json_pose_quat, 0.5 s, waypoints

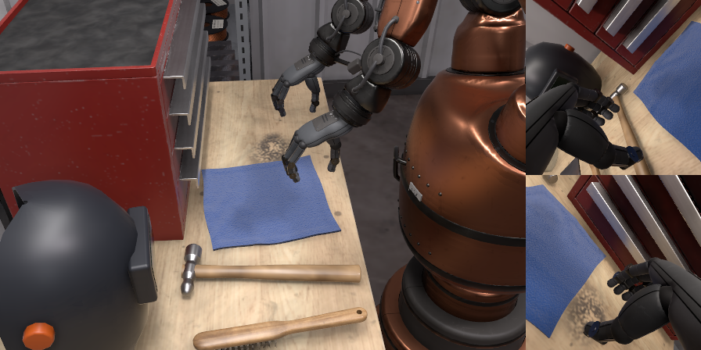R 408 -116 134, 1 1 -100, 99 10 1, 50, tips 13 8 104, 18 71 105, 3 71 105, -10 71 102. L 403 135 172, 1 0 -100, -100 -10 -1, 50, tips 13 -8 105, 18 -70 105, 4 -71 105, -10 -71 102. Camera 491 863 732, 0 -79 -62, -100 3 -3
{"right": {"position": [0.408, -0.116, 0.134], "rotation": [0.000, 0.669, 0.743, 0.004], "gripper": 0.050, "thumb": [0.013, 0.008, 0.104], "index": [0.018, 0.071, 0.105], "middle": [0.003, 0.071, 0.105], "ring": [-0.010, 0.071, 0.102]}, "left": {"position": [0.403, 0.135, 0.172], "rotation": [0.006, -0.741, 0.671, -0.004], "gripper": 0.050, "thumb": [0.013, -0.008, 0.105], "index": [0.018, -0.070, 0.105], "middle": [0.004, -0.071, 0.105], "ring": [-0.010, -0.071, 0.102]}}

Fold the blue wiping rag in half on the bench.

{"right": {"position": [0.394, -0.101, 0.057], "rotation": [0.003, 0.649, 0.760, 0.006], "thumb": [0.013, 0.008, 0.105]}, "left": {"position": [0.370, 0.096, 0.058], "rotation": [0.010, -0.760, 0.650, -0.005], "thumb": [0.013, -0.008, 0.104], "middle": [0.003, -0.071, 0.105], "ring": [-0.011, -0.071, 0.102]}}
